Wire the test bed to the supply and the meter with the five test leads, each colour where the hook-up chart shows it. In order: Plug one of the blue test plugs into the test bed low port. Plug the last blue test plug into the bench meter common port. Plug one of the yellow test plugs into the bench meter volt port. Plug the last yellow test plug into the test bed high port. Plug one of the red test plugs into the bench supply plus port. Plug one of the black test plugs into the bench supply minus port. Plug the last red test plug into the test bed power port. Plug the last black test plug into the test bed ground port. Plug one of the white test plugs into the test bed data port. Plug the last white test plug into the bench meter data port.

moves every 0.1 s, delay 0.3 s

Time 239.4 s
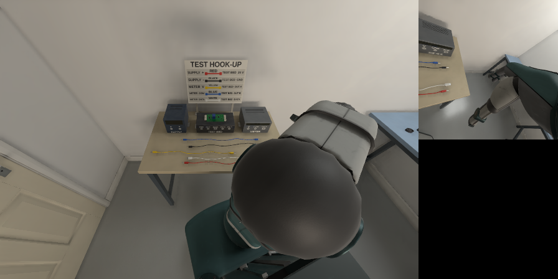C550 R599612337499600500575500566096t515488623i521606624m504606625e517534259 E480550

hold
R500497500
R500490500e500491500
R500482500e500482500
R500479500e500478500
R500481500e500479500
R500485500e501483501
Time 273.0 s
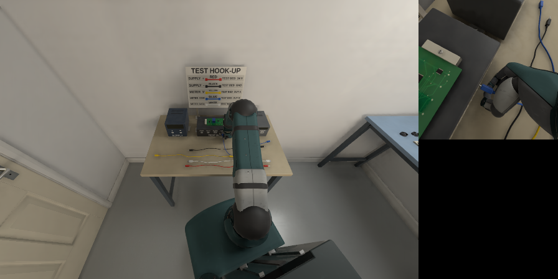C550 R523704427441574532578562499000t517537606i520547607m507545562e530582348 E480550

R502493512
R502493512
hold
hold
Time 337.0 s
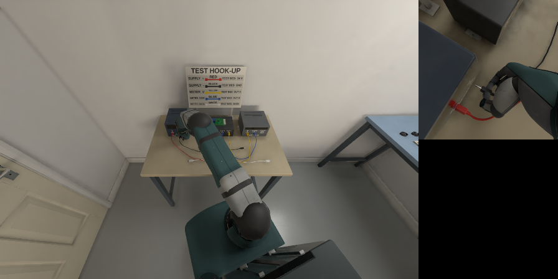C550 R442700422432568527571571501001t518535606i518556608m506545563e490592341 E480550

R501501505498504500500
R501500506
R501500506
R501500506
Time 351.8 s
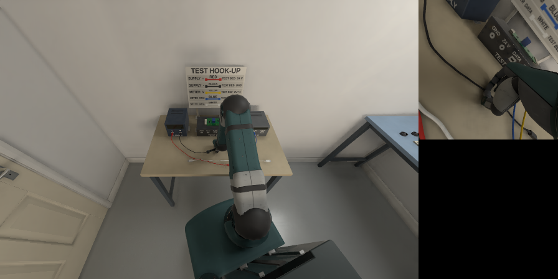C550 R510712399502600500486500599000t518540607i519552608m507543570e521575344 E480550

Rm500500497
R498501499m500500497
R492501499500500501500m500501498
R485501499500500503500
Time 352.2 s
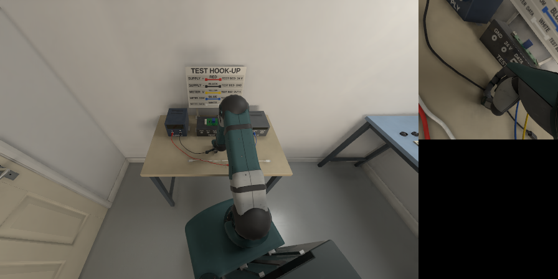C550 R509712399502600500485500599000t518540607i519552608m507544566e520575344 E480550

R476500498500501504500m500501499
R468500497500501506500
R463500497499502507500
R462499497499502507500
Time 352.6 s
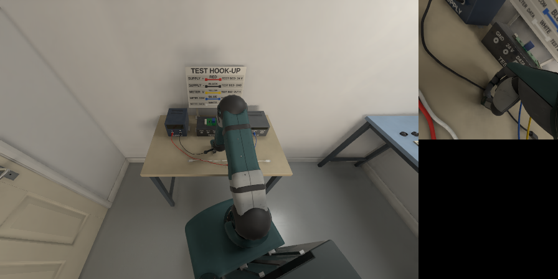C550 R506712398500600500485500599000t518540607i519552608m507544563e518575343 E480550

R461499498499501507500
R461499498499501507500
R464500497499502507500
R469500497499502506500
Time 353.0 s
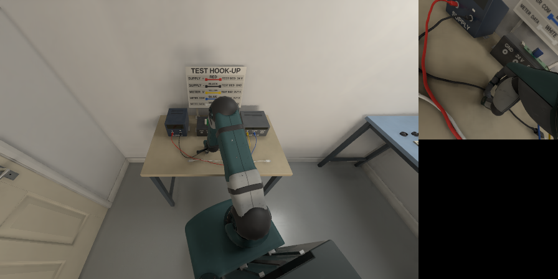C550 R491711397490599499487500599000t518540607i519552608m507545563e510576342 E480550

R475500498499501505500
R482500498
R490500499500500502500
hold
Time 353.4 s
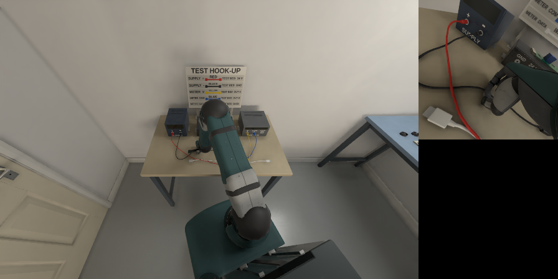C550 R475711396480598498490500599000t518540607i519552608m507545563e503578341 E480550

hold
hold
Rt502514490i503487491m500500501
Rt501505495i501497496m500501503
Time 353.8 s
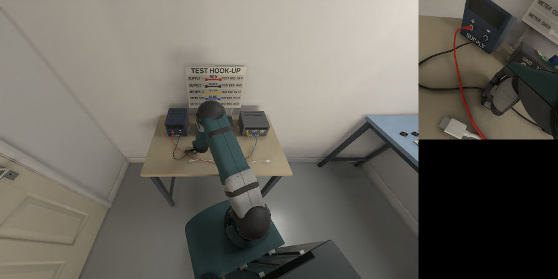C550 R470711396477597498490500600000t518540607i519552608m507545563e500578340 E480550

Rt500494499i499509499m500499508
Rt500489501i499513500m500499509
Rt500487502i498513501
Rt500493501i499506501m500499504
Rt500499499m499500502
Rt500501499
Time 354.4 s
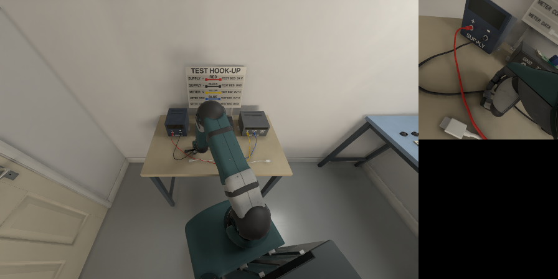C550 R470711396477597498490500600006t518532607i518562607m507544571e500578340 E480550

R500494500m500500501
R500484500
R502474499
R508468497500500499500
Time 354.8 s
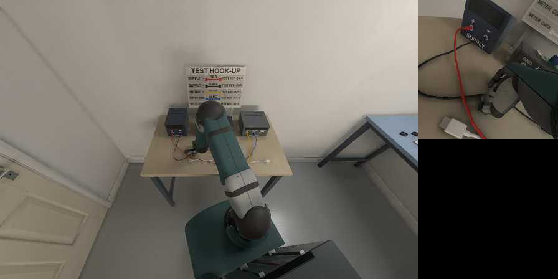C550 R470711396477597498490500600011t518529607i517566608m506544574e500578340 E480550

R518465494500500498500
R529464489501500496500
R539468484501500495500
R547477482501501494500
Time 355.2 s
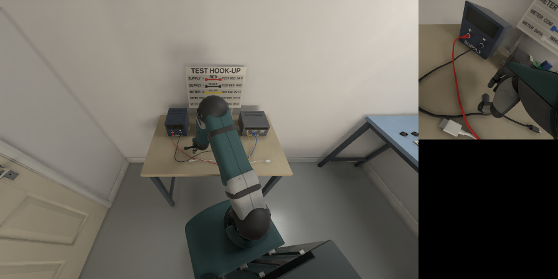C550 R473699395478598498490500600011t518529606i517566608m506543574e505566334 E480550

R551486481501501493500
R553493480500502493500
R555498479500503493500
R556501479500503493500
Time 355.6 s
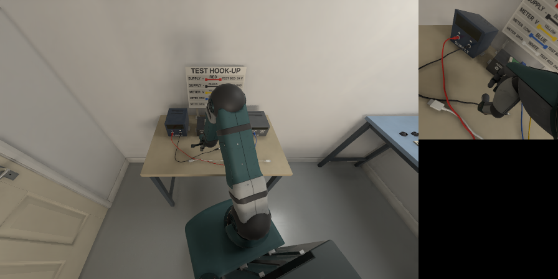C550 R488688389484599500491498600010t518529606i517566608m506543574e512556327 E480550

R554508479499504493500
R552517481499504493500
R547525483499504494500
R541531485499504495500
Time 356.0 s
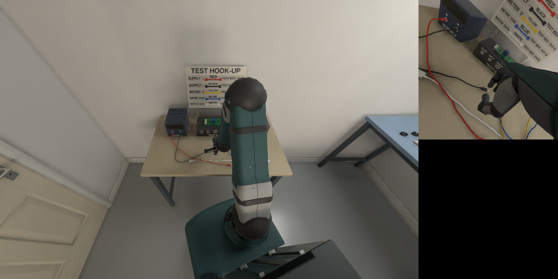C550 R514686379495600501495498600010t518529606i517566608m506543574e525551323 E480550

R533529488499503496500
R523522492499502497500
R514513495500501498500
R507505498
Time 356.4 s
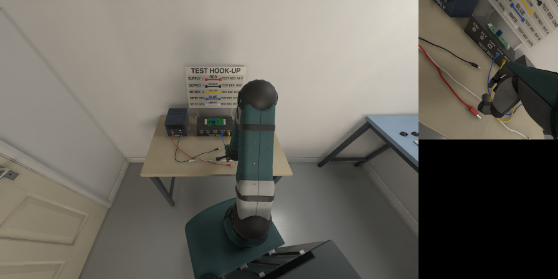C550 R532697372503600500501500600010t518529606i518566608m506543574e534558332 E480550

hold
R501500500
hold
hold
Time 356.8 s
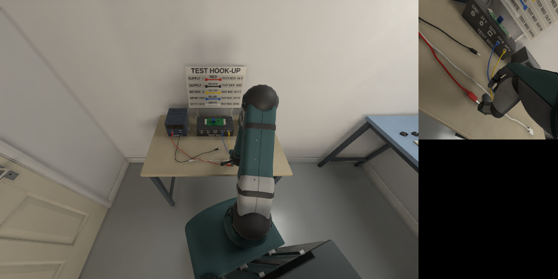C550 R537702370506600500503500600010t518529606i518566608m506543574e536561334 E480550

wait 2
R494507496500500501500
R488514492500500502500
R488516492500499502500
R492515495
R496513497
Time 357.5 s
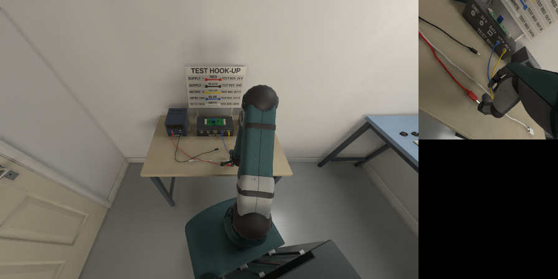C550 R535704369505600500503500600010t518529606i518566608m506543574e535564337 E480550

R499510499
R500505500
R500502500
hold
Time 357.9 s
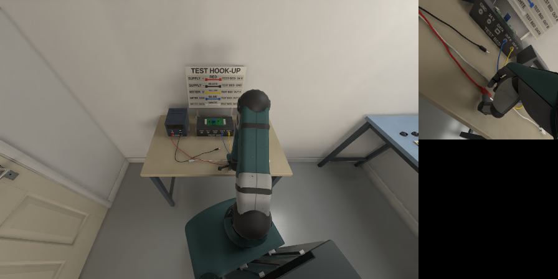C550 R532710367503600500502500600010t518529606i518566608m506543574e534570341 E480550

hold
Rt500505500i501495500
hold
Ri500495500
Ri500495500
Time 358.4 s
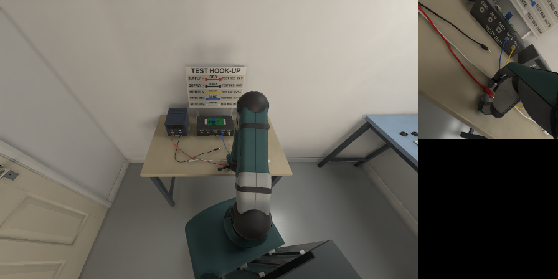C550 R532711367503600500502500600010t518529606i518566608m506543574e534570341 E480550

Rt500501500i500495500
Rt500501500i501495500
Rt500500499i500498499
Rt501506496i502493495m500500497
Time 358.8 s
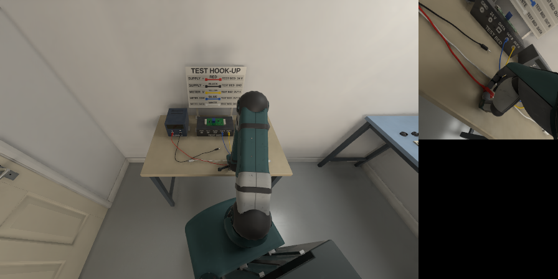C550 R532711367503600500502500600003t518534606i518560608m506543574e534570341 E480550

Rt501512493i502488492
Rt502514493i503487492m500500497
Rt502515493i500486492m500500497
Rt502515492m500500497
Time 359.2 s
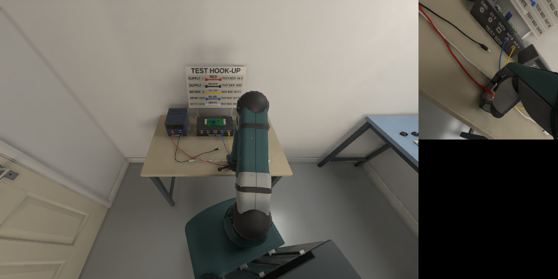C550 R532711367503600500502500600001t518534606i519556608m507543574e534570341 E480550

Ri503485491m500500497
R500498500m500500497
R500488500
R499475501500499500500t503516491m500500497
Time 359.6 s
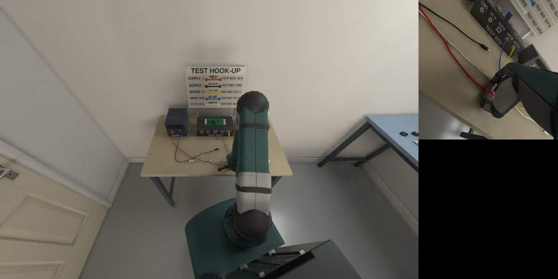C550 R532711367503600500502500600000t517535606i519556608m507543569e534570341 E480550

R495466507497494497500
R489462515494488494500
R485466521492483492500m500501498
R482473524491479490500
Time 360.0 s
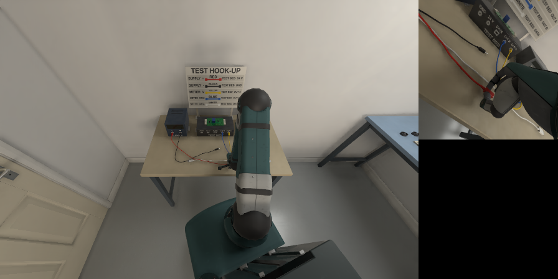C550 R532706367504600500502500600000t517535606i518556608m507543566e534565337 E480550

R479479527490476490500
R477483528490476490500
R476490528490475491500
R476496527490475491500
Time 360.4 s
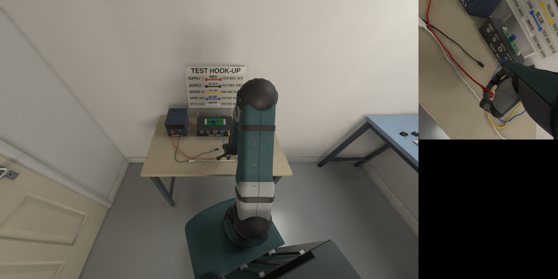C550 R526690376519598491473514595001t518535606i518556609m507544563e528551324 E480550

R477499527490475492500
R477500527490475492500
R478501527491475493500
R479502528491475493500
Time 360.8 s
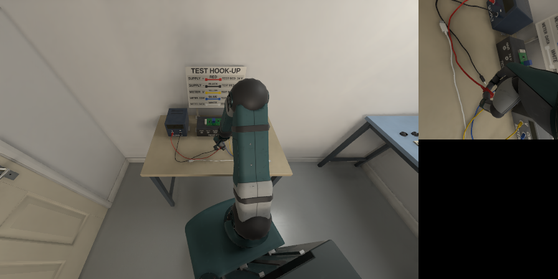C550 R518686387535593487447531579001t518535606i518556609m507544563e523553326 E480550

R478505528490475494500
R478509527490475495500
R479514528491475495500
R480518529491476496500
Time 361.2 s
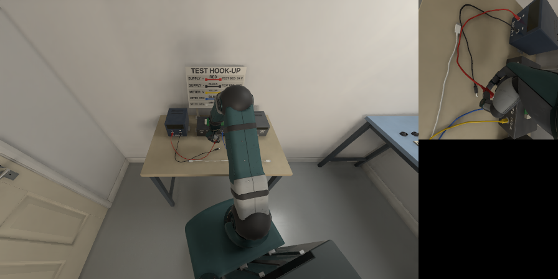C550 R510687399550586490427549548001t518535606i518556609m507544563e517562334 E480550

R484521530493481497500
R488522529495486499500
R494519524498492500500
R499514519500498500500
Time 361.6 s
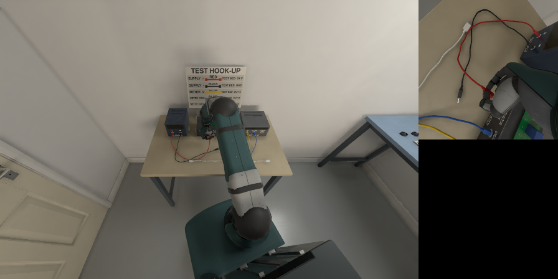C550 R500693413560580499420560506001t518535606i518556609m507544563e510586347 E480550

R501508511
hold
hold
hold
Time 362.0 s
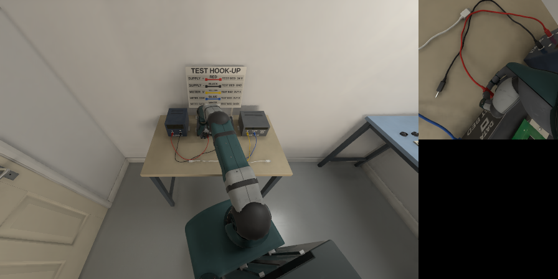C550 R498700422560580502420560496001t518535606i518556609m507544563e509599351 E480550

hold
hold
R500498501499499500500
R500497503
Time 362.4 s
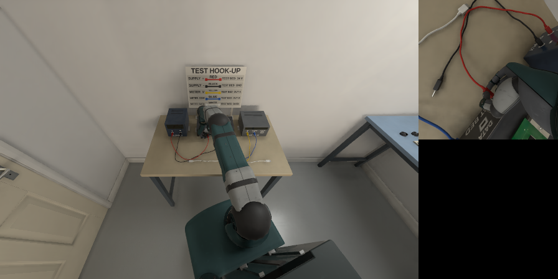C550 R498701423560580502420560497001t518535606i518556609m507544563e509601351 E480550

R500498505
R500499505499500500500
R500499506
R500500506
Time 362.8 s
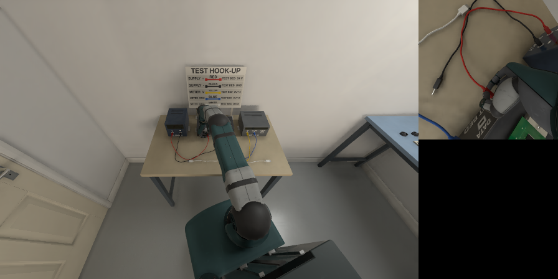C550 R498700424560580502420560496001t518535606i518556609m507544563e509601351 E480550

R500500504
hold
hold
hold
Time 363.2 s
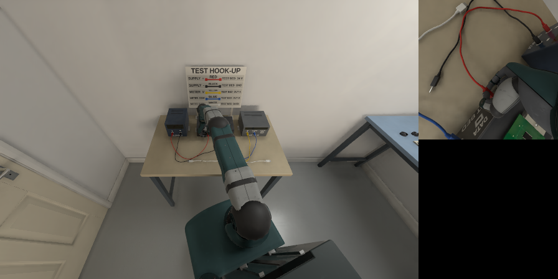C550 R498700426561580501421561495000t519535606i518556609m507544563e509606352 E480550

R500500501
hold
R500500502t501514492i504485489m500501499
R500499505
R500499508
R500499510
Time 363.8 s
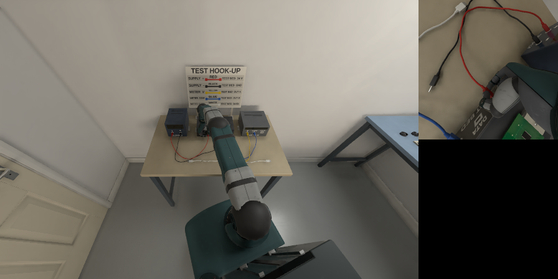C550 R498700427561580501421561495000t519536606i519556608m507544563e509606352 E480550

R500499512
R500499512i503486490
R500498512
hold
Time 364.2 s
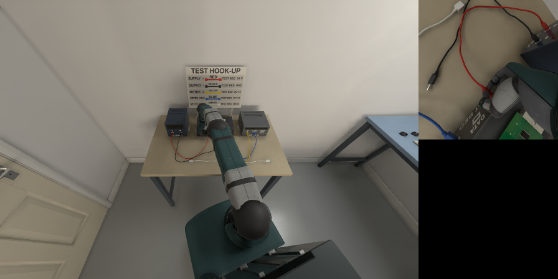C550 R497700429561579501421561495000t520535606i519556608m507545562e509611353 E480550

hold
hold
R500498506
R500498502t499511494i502489493
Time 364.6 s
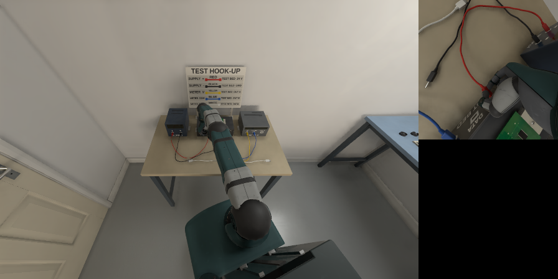C550 R497700431560580504421561493000t521535606i519556608m506545562e509614354 E480550

R500498500t500504498i501496498
R500498500t501499500i501501500
R500499500t501496502i500503500
R500499499t501494501i500505499
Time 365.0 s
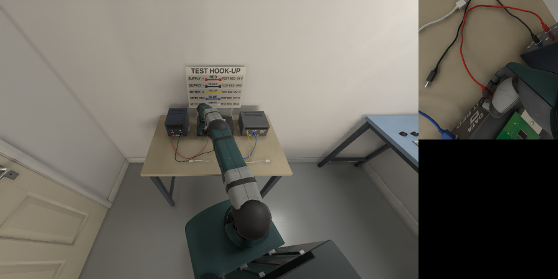C550 R497700429560580504421560493001t520535606i519556608m506545562e509610353 E480550

R500499495t499495499i499506499m500498505
R501499490t498499499m500498508
R501500488t497501499i499502500m500499507
R500500488t498502500m500500506
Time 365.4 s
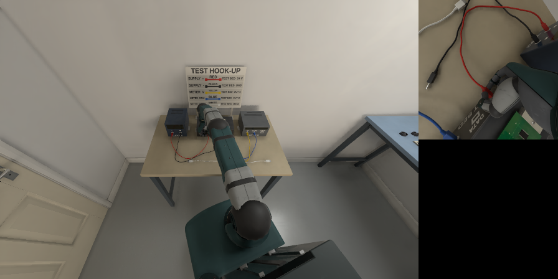C550 R497700428560580503421560494006t521531608i519559608m506545562e509608352 E480550

R500500493m500500504
Rm500500503
hold
Rm500500501
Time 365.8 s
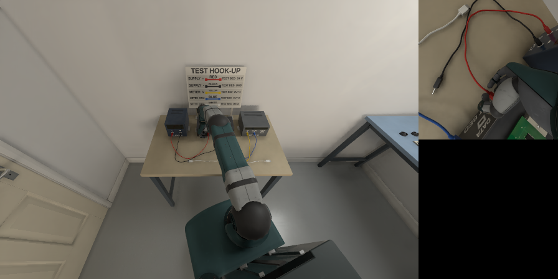C550 R498700424561580502421561495008t518530606i518563608m506543571e509601351 E480550

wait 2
R500501500t500501499i500499499
R501503500t500505498i501495498m500500498
Rt499504500i500495500m500500501
Rm500500501
Rt500502501i500497501
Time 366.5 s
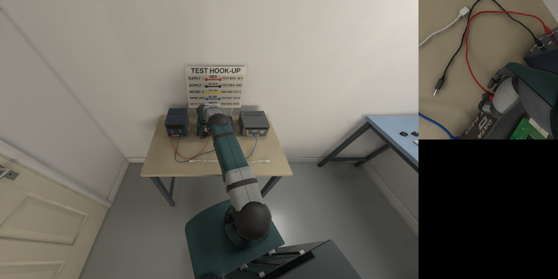C550 R498700423561580501421561495006t518532606i518563607m506543574e509601351 E480550

Ri500496501
Rt500502500i500495500
Rt500497500i501495500
Rt500499499i500498499
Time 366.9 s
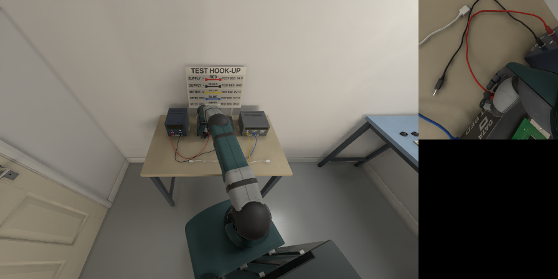C550 R498701423561580501421561495000t517535606i518558608m506543574e509601351 E480550

Rt501506497i502493496m500500498
R500500500t501513493i502489492m500500497
Rt502516492i503487491m500500497
R500500502t501513493i501489493m500500497
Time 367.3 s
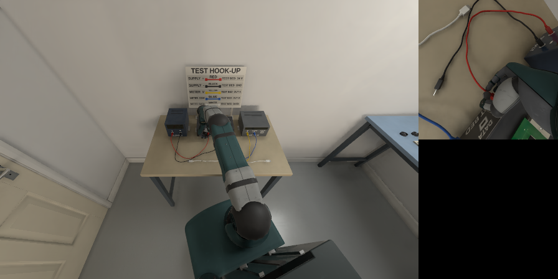C550 R498701423561580501421561495000t518534606i519554608m506543574e509601351 E480550

R500500504t501508496i501492496m500500497
R500499507t501509496m500500497
R500499509t501511495i502490494m500500497
R500499509t502513493i503488492m500500497
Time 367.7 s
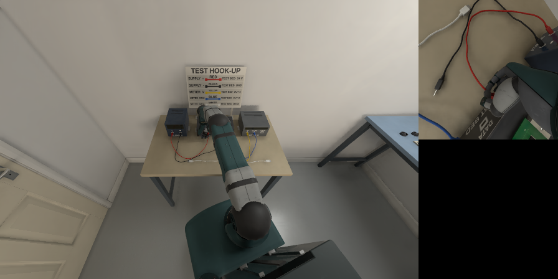C550 R498701423561580501421561495000t518538605i519552607m507543571e509602351 E480550

R500499510t502514492i503487491m500500497
Rt501515491i503486490m500500497
hold
Rm500501498
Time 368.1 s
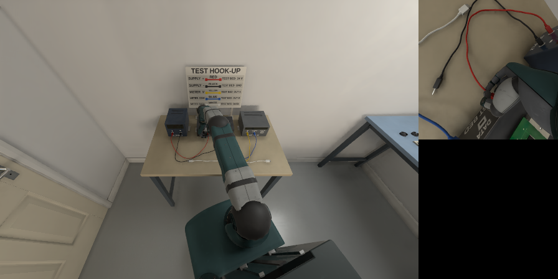C550 R498701425561579501421561495000t519538606i519553608m507543566e509605353 E480550

hold
hold
R501500501
R501500497m500501500
R500500497t499509495i502492494m500500502
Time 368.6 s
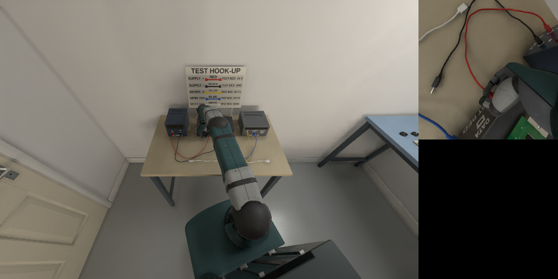C550 R498701426561579501421561495000t521538606i519553608m507544563e509606353 E480550

Rt499499500i500504498m500499507
Rt498492502i498512500m500499507
Rt498490502i498513500
Rt499490502m500500502
